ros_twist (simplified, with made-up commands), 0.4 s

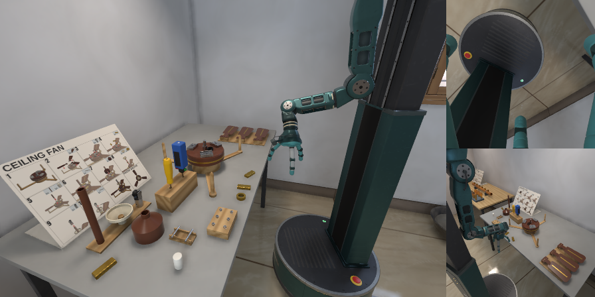R 258 17 798, 1 0 -100, 0 -100 0, 148, tips 0 -84 153, 73 42 153, -73 42 153. Base. Camera 493 855 1249, 6 -91 -41, -100 -5 -3

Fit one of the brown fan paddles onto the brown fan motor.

twist: {linear: {x: 0.000, y: 0.000, z: 0.000}, angular: {x: 0.00, y: 0.00, z: 0.00}}
gripper: {position: 0.148}
thumb: {thumb_x: 0.000, thumb_y: 0.000, thumb_z: 0.000}
index: {index_x: 0.000, index_y: 0.000, index_z: 0.000}
middle: {middle_x: 0.000, middle_y: 0.000, middle_z: 0.000}
cmd_vel: {linear: {x: 0.275, y: -0.026}, angular: {z: -0.493}}
